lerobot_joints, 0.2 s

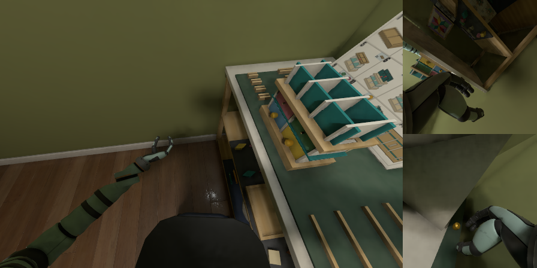R joints 0 78 33 58 122 -62 -32, 456 -741 862, 30 -9 -95, 95 0 30, 35, tips 13 15 104, 18 63 105, 3 63 105. L joints 7 41 -26 106 -1 18 -70, 498 184 703, 100 -5 6, 5 100 0, 36, tips 12 -15 105, 18 -63 105, 3 -63 105. Torso joints 130. Base. Camera 217 2 1219, 52 3 -86, 4 -100 -1
{"right_j1.pos": 0.0, "right_j2.pos": 77.8, "right_j3.pos": 33.2, "right_j4.pos": 57.8, "right_j5.pos": 122.3, "right_j6.pos": -62.0, "right_j7.pos": -32.4, "right_grip.pos": 44, "right_thumb_x.pos": 12.6, "right_thumb_y.pos": 15.1, "right_thumb_z.pos": 104.4, "right_index_x.pos": 17.9, "right_index_y.pos": 62.9, "right_index_z.pos": 104.8, "right_middle_x.pos": 2.9, "right_middle_y.pos": 63.3, "right_middle_z.pos": 105.0, "left_j1.pos": 6.6, "left_j2.pos": 40.7, "left_j3.pos": -25.6, "left_j4.pos": 106.4, "left_j5.pos": -1.5, "left_j6.pos": 18.4, "left_j7.pos": -69.9, "left_grip.pos": 44, "left_thumb_x.pos": 12.3, "left_thumb_y.pos": -15.0, "left_thumb_z.pos": 104.8, "left_index_x.pos": 17.5, "left_index_y.pos": -63.2, "left_index_z.pos": 105.2, "left_middle_x.pos": 3.3, "left_middle_y.pos": -63.3, "left_middle_z.pos": 105.3, "t1.pos": 130.4, "forward.pos": 0.0, "left.pos": 0.0, "turn_left.pos": 0.0}

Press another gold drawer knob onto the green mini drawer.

{"right_j1.pos": 2.2, "right_j2.pos": 78.2, "right_j3.pos": 31.4, "right_j4.pos": 56.3, "right_j5.pos": 122.7, "right_j6.pos": -62.5, "right_j7.pos": -32.4, "right_grip.pos": 36, "right_thumb_x.pos": 12.6, "right_thumb_y.pos": 21.1, "right_thumb_z.pos": 103.4, "right_index_x.pos": 17.9, "right_index_y.pos": 59.9, "right_index_z.pos": 104.8, "right_middle_x.pos": 3.9, "right_middle_y.pos": 61.3, "right_middle_z.pos": 105.0, "left_j1.pos": 6.5, "left_j2.pos": 40.7, "left_j3.pos": -25.5, "left_j4.pos": 106.6, "left_j5.pos": -1.5, "left_j6.pos": 18.4, "left_j7.pos": -69.9, "left_grip.pos": 44, "left_thumb_x.pos": 12.4, "left_thumb_y.pos": -15.1, "left_thumb_z.pos": 104.8, "left_index_x.pos": 17.5, "left_index_y.pos": -63.4, "left_index_z.pos": 105.2, "left_middle_x.pos": 3.3, "left_middle_y.pos": -63.4, "left_middle_z.pos": 105.2, "t1.pos": 130.3, "forward.pos": 0.1, "left.pos": -0.1, "turn_left.pos": 0.0}
